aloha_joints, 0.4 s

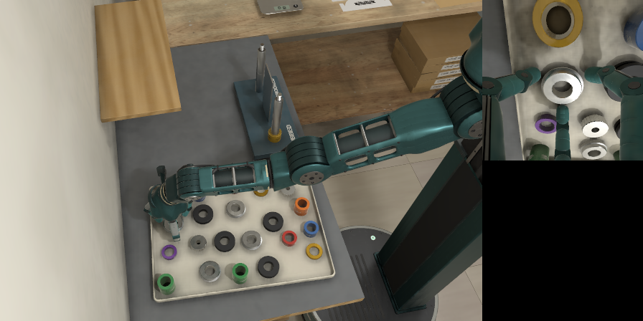R joints 5 58 27 -17 -48 -153, 706 -83 21, 0 -1 -100, -91 42 0, 62, tips 0 -40 153, 34 20 153, -34 20 153. Torso joints 709. Base. Camera 645 484 1124, -12 -55 -83, -98 19 2
[0.091, 1.007, 0.473, -0.304, -0.837, -2.668, 0.42, 0.000, -0.040, 0.153, 0.034, 0.020, 0.153, -0.034, 0.020, 0.153, 0.709, 0.000, 0.000, 0.000]

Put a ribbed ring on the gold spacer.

[0.091, 1.006, 0.471, -0.306, -0.833, -2.666, 0.37, 0.000, -0.034, 0.153, 0.029, 0.017, 0.153, -0.029, 0.017, 0.153, 0.709, 0.000, 0.000, 0.000]
